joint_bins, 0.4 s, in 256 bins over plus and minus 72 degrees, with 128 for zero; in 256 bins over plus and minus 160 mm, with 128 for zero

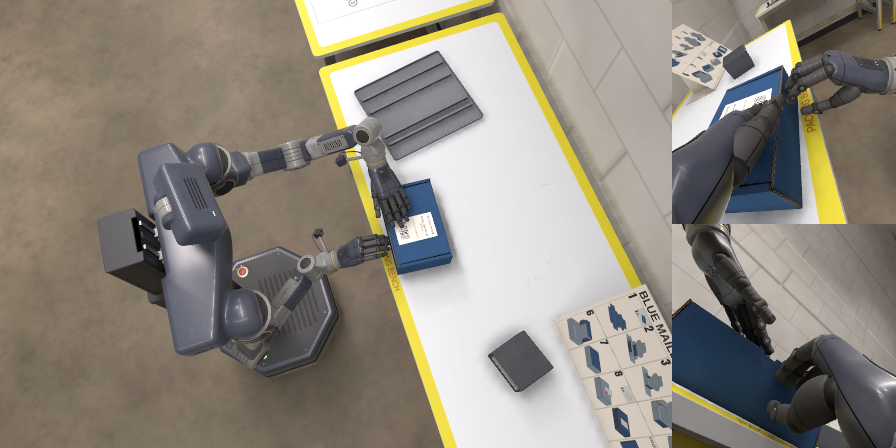R joints -8 -13 -29 103 -124 -45 110, 473 -67 848, 95 -10 -29, 29 -3 96, 24, tips 15 27 125, 21 66 126, 4 66 125, -13 67 122, -28 68 109. L joints 18 54 -33 78 73 -99 -38, 503 51 862, -14 -15 -98, -21 97 -12, 28, tips 56 -104 74, 27 -141 100, 5 -154 102, -18 -146 96, -40 -123 85. Torso joints 442. Base. Camera 351 -514 2353, 0 34 -94, 95 -30 -10

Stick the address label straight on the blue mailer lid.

128 128 128 128 128 128 128 65 128 128 128 129 128 127 128 128 128 128 128 128 128 128 128 128 133 131 129 131 124 132 72 128 128 128 128 129 129 128 128 128 128 129 129 128 128 128 128 128 128 128
